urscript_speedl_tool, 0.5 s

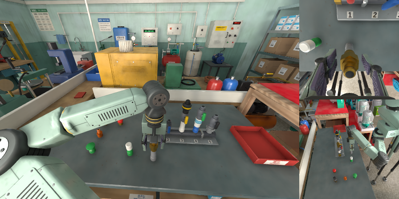R 17 409 286, 0 100 0, 100 0 -6, 58. Base. Camera 517, 0 54 84, 100 0 0

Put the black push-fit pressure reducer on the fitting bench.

speedl(in_tool([-0.002, 0.004, -0.054, 0.00, 0.00, 0.00]), a=5)
rq_move(132)
set_base([0.000, 0.000, 0.000])
